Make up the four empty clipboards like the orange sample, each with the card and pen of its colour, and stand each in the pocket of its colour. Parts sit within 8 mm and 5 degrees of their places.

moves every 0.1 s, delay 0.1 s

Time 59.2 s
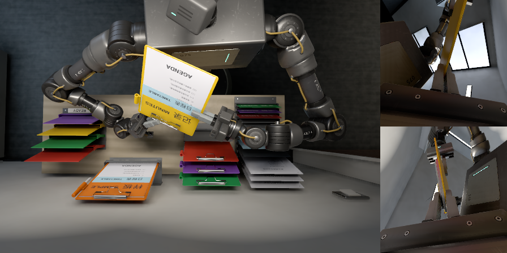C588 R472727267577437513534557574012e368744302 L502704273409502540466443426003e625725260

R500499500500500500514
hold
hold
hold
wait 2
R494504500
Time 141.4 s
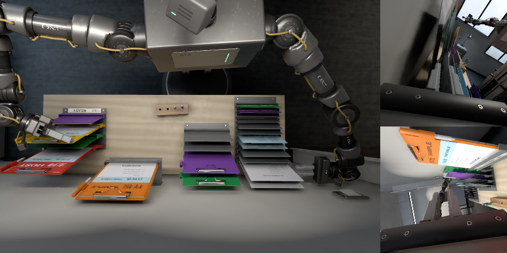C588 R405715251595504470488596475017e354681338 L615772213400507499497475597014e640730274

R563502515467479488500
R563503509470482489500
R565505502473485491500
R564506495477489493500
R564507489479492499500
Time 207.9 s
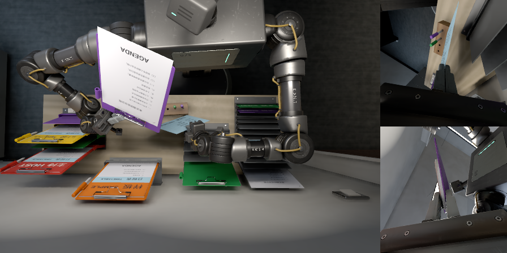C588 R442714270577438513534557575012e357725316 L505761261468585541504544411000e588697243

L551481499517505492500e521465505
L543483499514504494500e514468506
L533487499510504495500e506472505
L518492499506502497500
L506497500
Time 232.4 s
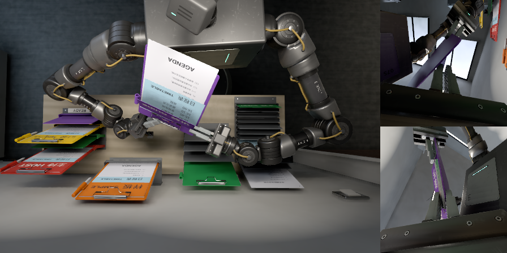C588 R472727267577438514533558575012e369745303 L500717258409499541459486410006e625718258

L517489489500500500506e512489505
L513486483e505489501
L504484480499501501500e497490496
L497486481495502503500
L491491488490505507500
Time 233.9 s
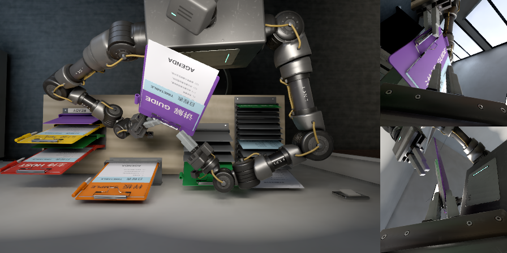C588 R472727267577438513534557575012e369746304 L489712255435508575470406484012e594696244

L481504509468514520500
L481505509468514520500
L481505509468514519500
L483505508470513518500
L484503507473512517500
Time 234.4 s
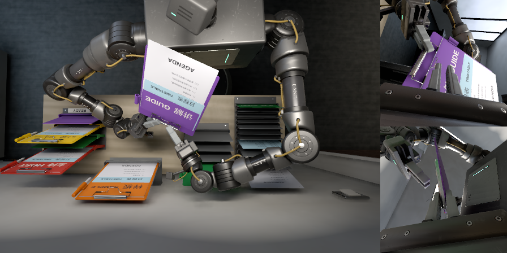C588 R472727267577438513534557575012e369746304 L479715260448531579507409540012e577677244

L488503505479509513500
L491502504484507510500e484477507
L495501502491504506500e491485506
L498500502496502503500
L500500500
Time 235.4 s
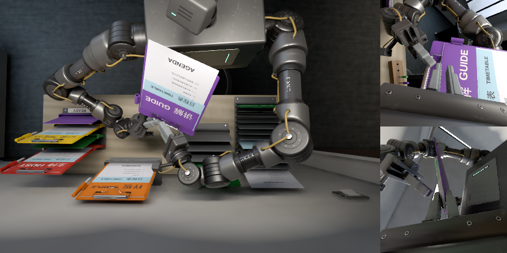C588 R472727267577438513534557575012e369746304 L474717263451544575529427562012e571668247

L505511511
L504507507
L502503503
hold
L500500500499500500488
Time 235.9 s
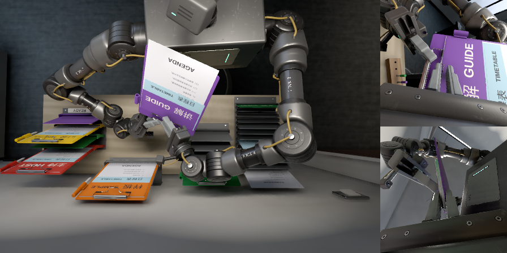C588 R472727267577438513534557575012e369746304 L476721267451544575529427562012e572667247

hold
hold
hold
L500499500
L498498496
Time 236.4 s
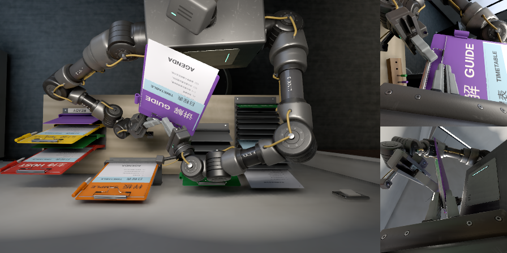C588 R472727267577438514533558574012e369745304 L476721266451545575529428563003e572667247

L495497491
L493496487
L492496484
L492495482500497501500
L493495483
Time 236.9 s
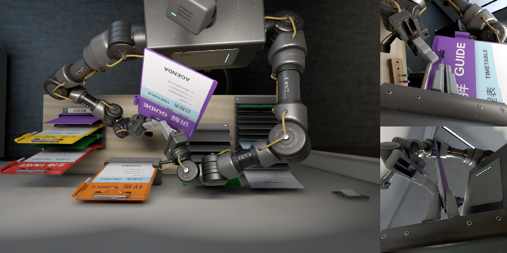C588 R471727266576436510537556575012e369746305 L474720263453545576530427561003e568670247

L495495486
L497496490
hold
L498496493
L500497497
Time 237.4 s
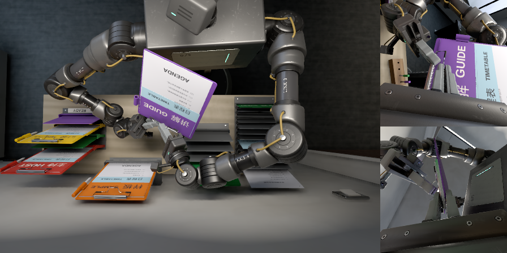C588 R471727266576436510537555575012e369747305 L473720261453545576529426561003e567671246

L502498502
L504500506
R504500506 L504500507
L504501507
L503501506499499501510
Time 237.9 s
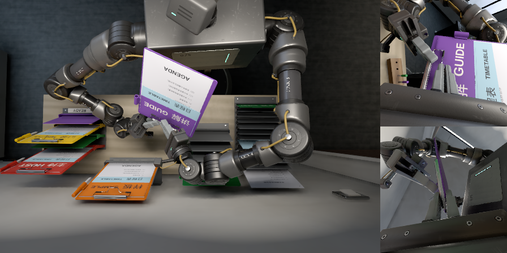C588 R472727267576437512535556575012e369746304 L475721265451545575529427562003e571668247

L502501505
L501500503500500500500
L501500502
hold
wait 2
L497492493
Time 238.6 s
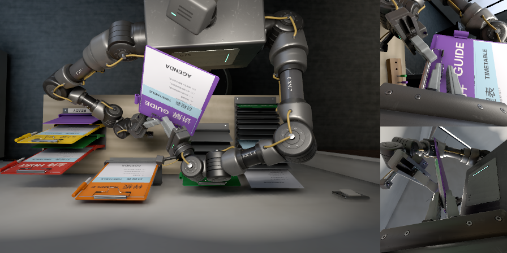C588 R472727267577438513534557575012e369745304 L476721266450545575529428563013e572667247

L496485487502499499510
L500484486506497497500
L507488491511494494500
L517490495518490491500
L525491497524487488500
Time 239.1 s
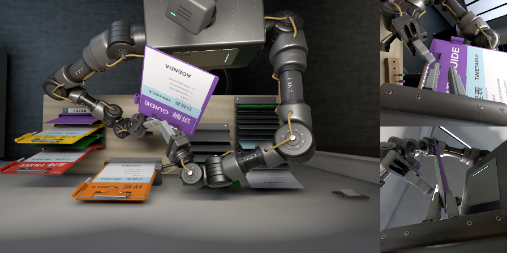C588 R472727267577438513534557575012e369746304 L477715261449540576521420556023e577672246

L531490497529484486500
L533489497532482484500
L534489497534481483500e557533505
L534489497534481483500e557531510
L534488497534482483500
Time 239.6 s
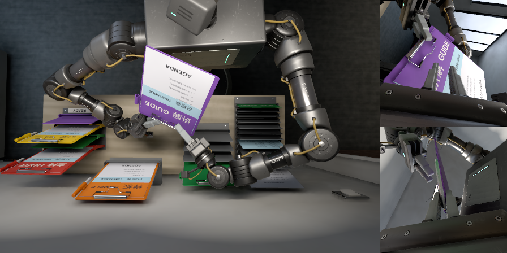C588 R472727267577438513534557575012e369745304 L492710260433515573486401508023e604688246

L534489497534482483500
L534489497534482483500
L533489497533482483500
L530491498530484485500
L524493502526486488500
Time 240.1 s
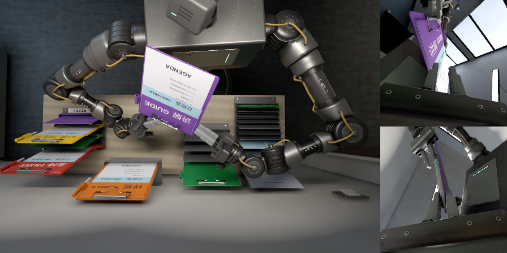C588 R472727267577438513534557575012e369745304 L510704258413501550466426442023e630699259

L515497510519490491500e526501520
L507499518512494494500e518496514
L501502523e511497508
L496504525502499499500e504502504
L490503520
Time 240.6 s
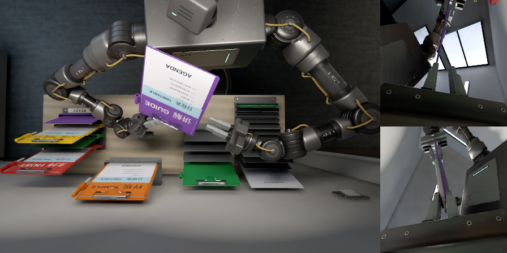C588 R472727267577438513534557575012e369746304 L514704266409500540467443425023e639699265

L485501513
L481500509
L479500508
L480500508
L484500508500500500478
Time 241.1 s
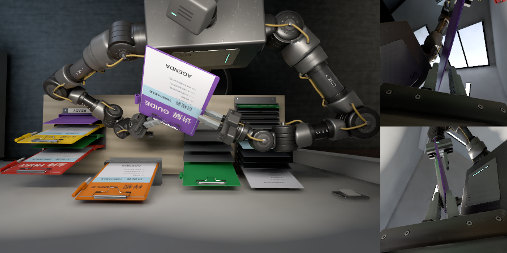C588 R472727267577438513534557575012e369746304 L506704271409500541467443425023e632700260

L491500506
hold
L500500500
hold
hold
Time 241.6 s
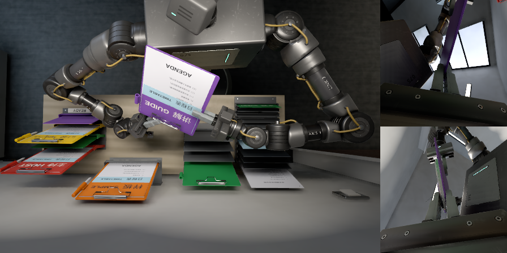C588 R472727267577438513533557575012e369746304 L503704273409500540467443425003e630700259

hold
hold
R500499500500500499514
hold
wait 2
R500500501500500500500
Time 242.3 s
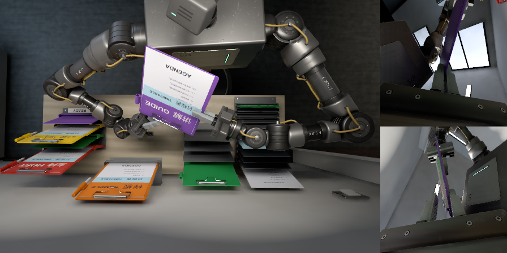C588 R472727267577437513534557575026e369746304 L503705273409501541466443425003e630700259

hold
R494504500 L500498500500500501500
R483511499
R473518499
R468522500501499501500
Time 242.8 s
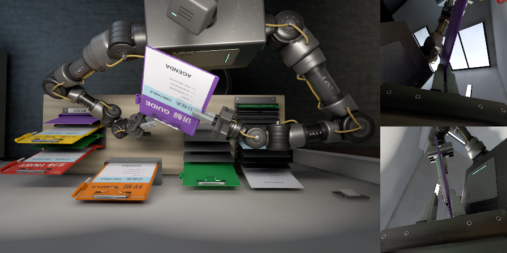C588 R466731267577438513534557575026e367744307 L503704273409502541466443425003e630700258

R473523502503496502500
R485522506506492505500
R497524510511487509500
R505527515516482513500
R510531519518477517500 L499501496497500502500
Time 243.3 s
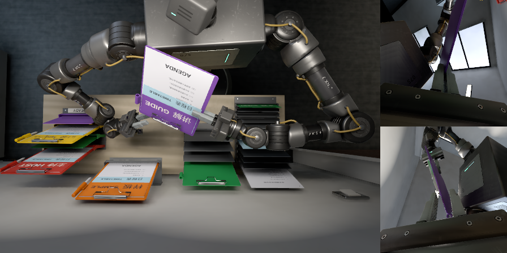C588 R460745272582446519509545589026e365741309 L503704273409502541466443426003e630700258

R513534522518475521500 L495504488492499504500
R518534522513475526496 L491508478485497507500
R524533521505475530500 L487512469479496510500
R528529519496476533500 L490513465474496511500
R529525516488477533500e519480445 L497512467472497512500e493502496
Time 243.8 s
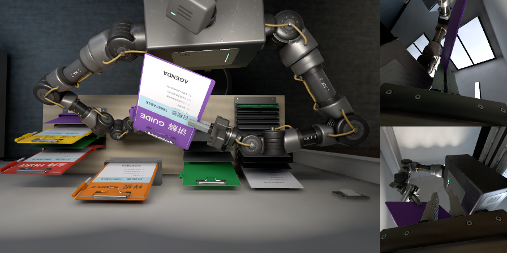C588 R471761282586484549455524586022e367734293 L498710259407502536478417449003e626702256

R529522514482478533500 L508507474472497512500
R529520512478479533500 L520504482472498512500
R528519511477480532500 L533500489471498511500
R527518509477481532500 L544497495471499512500
R524518506480482529500 L550494501472500511500
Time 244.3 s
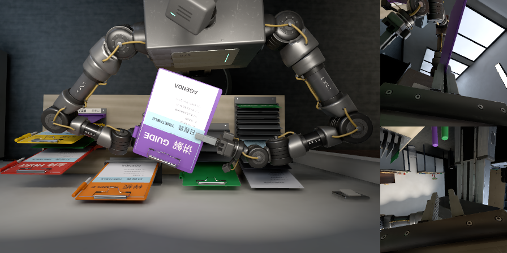C588 R483770287559542569421516559022e384726263 L509711252406501533496400492003e634701261

R520520504483485525500 L553494503473500511500e538493533
R514524503487488518500 L546494504477500509500e532492531
R508530503491492512500 L535495504482500508500e524496525
R504533502495496506500 L520496503489500505500
R500532501e512513499 L507498501
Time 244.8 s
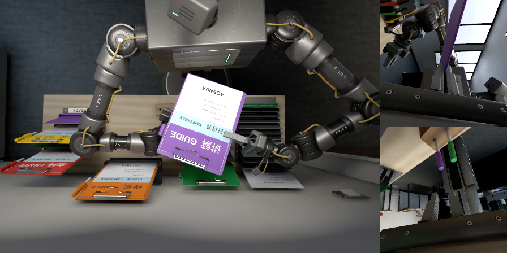C588 R490783288530569566409501541022e408725247 L530709253405500533509404528003e648698274

R499524501
R499512500
hold
hold
hold
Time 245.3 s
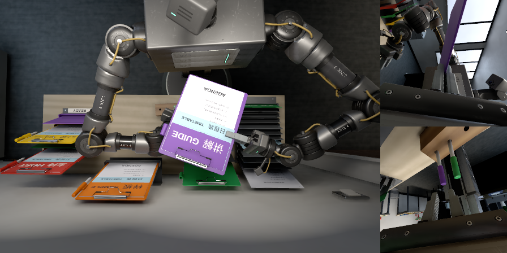C588 R490790288530569566409501541022e409728248 L530709253405500533509405529003e648697275

R500502500 L500499501
R499512500499498500500
R498522501499497499500
R498527501498496499500
R499525501498496498478
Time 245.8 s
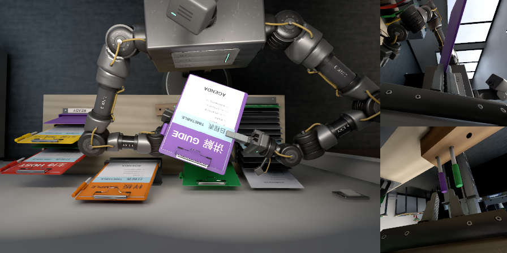C588 R490797288529570566408502538022e411731248 L530709253405500533509405529003e648697275

R499516501
hold
hold
R500501500
R500489500
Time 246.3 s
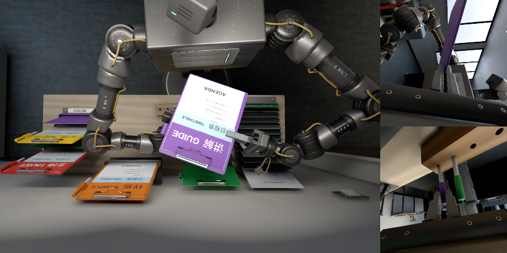C588 R489800289528570566407503536011e411733249 L530709254405500533509405529003e648697275

R500474500
R500460500
R498454501501501500500 L498499501499500501500
R493455503504503499500 L489505502496500502500
R484460505507507497500 L477511503492499503500
